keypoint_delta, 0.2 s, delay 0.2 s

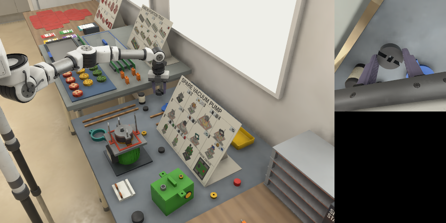R -72 899 1392, 0 100 0, 99 0 -13, 47. Base. Camera 953, -2 60 80, 100 3 0

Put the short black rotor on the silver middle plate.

R498414494510500500490500500 B500500500
